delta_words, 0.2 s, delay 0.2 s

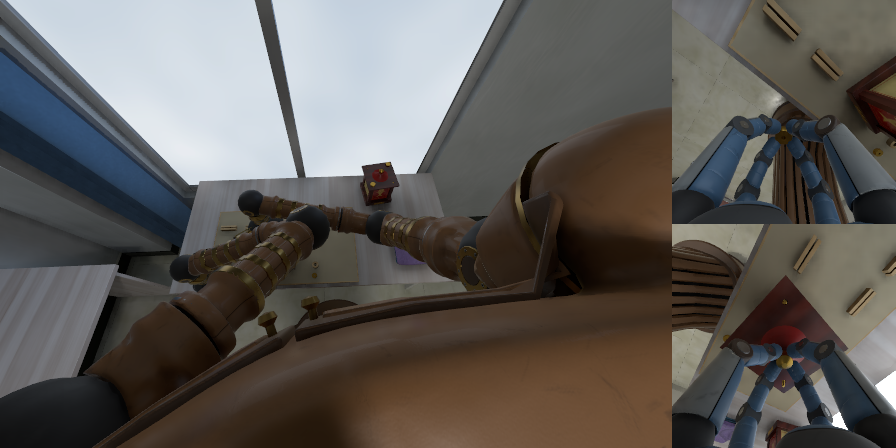R -262 884 364, 0 100 0, 14 0 99, 18, tips 0 -18 178, 19 1 179, -1 20 178, -19 1 179. L -444 941 173, 0 100 0, 6 0 100, 20, tips 0 18 178, 19 -1 179, 0 -22 179, -21 -1 178. Camera 1847, 0 90 44, 100 0 0

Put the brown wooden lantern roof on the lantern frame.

R down 2 close 15t498512493i481500489m501480488r513502493 L right 0 tipaway 0 close 15t500489494i485498492m499519490r517499490
